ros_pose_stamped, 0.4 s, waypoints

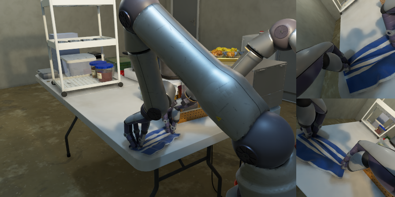R 545 232 21, 0 6 -100, 80 60 3, 0, tips 16 44 138, 23 57 139, 5 57 138, -12 53 134. L 475 378 21, 2 3 -100, -80 -60 -3, 0, tips 17 -44 139, 23 -58 139, 6 -57 140, -12 -53 133. Camera -368 519 481, 93 -20 -32, -22 -98 -3
right_pose: {position: {x: 0.5454, y: 0.2319, z: 0.0210}, orientation: {x: -0.444, y: -0.896, z: -0.025, w: 0.014}}
right_gripper: {position: 0.0000}
right_thumb: {thumb_x: 0.0163, thumb_y: 0.0442, thumb_z: 0.1382}
right_index: {index_x: 0.0229, index_y: 0.0570, index_z: 0.1387}
right_middle: {middle_x: 0.0055, middle_y: 0.0566, middle_z: 0.1384}
right_ring: {ring_x: -0.0119, ring_y: 0.0527, ring_z: 0.1340}
left_pose: {position: {x: 0.4745, y: 0.3781, z: 0.0210}, orientation: {x: -0.894, y: 0.448, z: -0.002, w: 0.018}}
left_gripper: {position: 0.0000}
left_thumb: {thumb_x: 0.0166, thumb_y: -0.0443, thumb_z: 0.1386}
left_index: {index_x: 0.0230, index_y: -0.0584, index_z: 0.1390}
left_middle: {middle_x: 0.0055, middle_y: -0.0572, middle_z: 0.1397}
left_ring: {ring_x: -0.0119, ring_y: -0.0528, ring_z: 0.1334}

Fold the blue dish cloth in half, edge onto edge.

right_pose: {position: {x: 0.5459, y: 0.2329, z: 0.0321}, orientation: {x: -0.448, y: -0.894, z: -0.028, w: 0.017}}
right_thumb: {thumb_x: 0.0193, thumb_y: 0.0732, thumb_z: 0.1272}
right_index: {index_x: 0.0219, index_y: 0.0390, index_z: 0.1317}
right_middle: {middle_x: 0.0055, middle_y: 0.0486, middle_z: 0.1344}
right_ring: {ring_x: -0.0122, ring_y: 0.0528, ring_z: 0.1340}
left_pose: {position: {x: 0.4784, y: 0.3785, z: 0.0280}, orientation: {x: -0.890, y: 0.456, z: 0.004, w: 0.011}}
left_thumb: {thumb_x: 0.0196, thumb_y: -0.0733, thumb_z: 0.1266}
left_index: {index_x: 0.0220, index_y: -0.0414, index_z: 0.1320}
left_middle: {middle_x: 0.0055, middle_y: -0.0462, middle_z: 0.1337}
left_ring: {ring_x: -0.0115, ring_y: -0.0527, ring_z: 0.1334}
